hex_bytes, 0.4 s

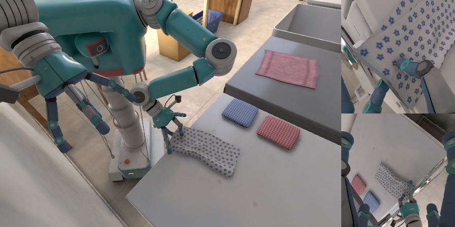R -147 245 200, 47 80 -36, -47 58 67, 126, tips 0 -73 123, 73 0 123, 0 73 124, -73 0 123. L 0 560 375, 60 74 -30, 73 -66 -18, 7, tips 0 7 124, 96 0 108, 0 -14 123, -92 0 112. Camera 572, -5 76 65, 100 6 0

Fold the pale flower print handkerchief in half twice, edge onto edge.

8008008008008008000008008008008008008008008008008008008007FB7B97F7800800800FFF8007BF7F880080080080085A803800800800
